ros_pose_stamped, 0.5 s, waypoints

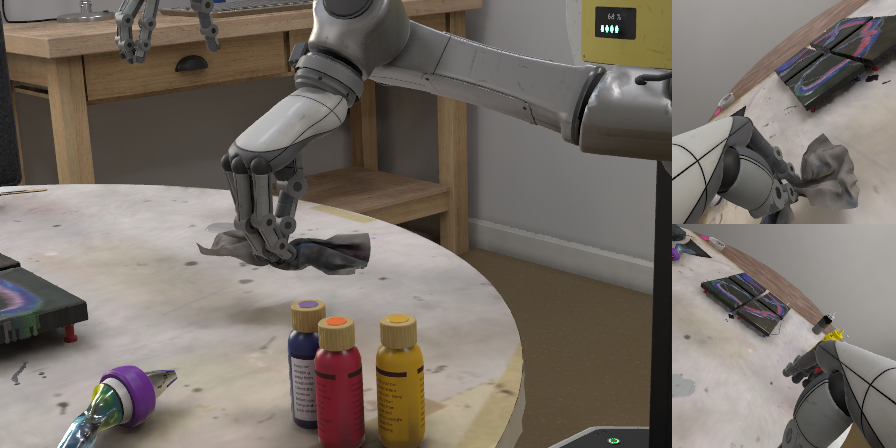R 548 -439 213, 0 0 -100, 100 0 0, 104, tips 9 -10 133, 25 112 135, 7 113 135, -11 113 131. L 732 25 73, 0 0 -100, -100 -4 0, 0, tips 17 -42 135, 27 -55 136, 5 -53 136, -11 -52 131. Camera 1280 833 357, -59 -76 -26, -78 62 -5
right_pose: {position: {x: 0.5480, y: -0.4390, z: 0.2128}, orientation: {x: -0.707, y: -0.707, z: 0.001, w: 0.001}}
right_gripper: {position: 0.1037}
right_thumb: {thumb_x: 0.0088, thumb_y: -0.0099, thumb_z: 0.1331}
right_index: {index_x: 0.0249, index_y: 0.1122, index_z: 0.1349}
right_middle: {middle_x: 0.0065, middle_y: 0.1127, middle_z: 0.1354}
right_ring: {ring_x: -0.0114, ring_y: 0.1131, ring_z: 0.1314}
left_pose: {position: {x: 0.7321, y: 0.0246, z: 0.0735}, orientation: {x: -0.720, y: 0.694, z: -0.002, w: 0.001}}
left_gripper: {position: 0.0000}
left_thumb: {thumb_x: 0.0172, thumb_y: -0.0424, thumb_z: 0.1345}
left_index: {index_x: 0.0265, index_y: -0.0553, index_z: 0.1361}
left_middle: {middle_x: 0.0052, middle_y: -0.0529, middle_z: 0.1359}
left_ring: {ring_x: -0.0109, ring_y: -0.0518, ring_z: 0.1314}

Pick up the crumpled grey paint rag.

right_pose: {position: {x: 0.5470, y: -0.4390, z: 0.2125}, orientation: {x: -0.707, y: -0.707, z: 0.001, w: 0.001}}
left_pose: {position: {x: 0.7186, y: -0.0035, z: 0.1033}, orientation: {x: -0.709, y: 0.705, z: -0.001, w: 0.001}}
left_gripper: {position: 0.0002}
left_thumb: {thumb_x: 0.0206, thumb_y: -0.0694, thumb_z: 0.1226}
left_index: {index_x: 0.0214, index_y: -0.0384, index_z: 0.1288}
left_middle: {middle_x: 0.0054, middle_y: -0.0436, middle_z: 0.1308}
left_ring: {ring_x: -0.0109, ring_y: -0.0517, ring_z: 0.1314}
